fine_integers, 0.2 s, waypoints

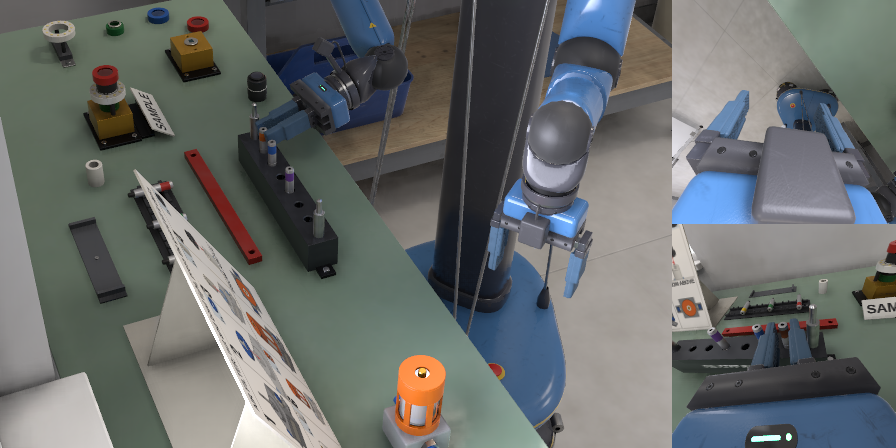R 384 -193 935, 86 -47 -22, -48 -88 0, 18. L 520 299 981, 0 0 -100, 0 -100 0, 94. Base. Camera 1588 572 1980, -67 -35 -65, -49 87 2
38380,-19268,93528,21678,-5588,17373,1841,51951,29887,98144,-31415,0,4,9400,0,0,0

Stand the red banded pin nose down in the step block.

39452,-18999,98003,21540,-6937,17634,1841,51940,29885,98165,-31416,0,3,9400,7,11,11
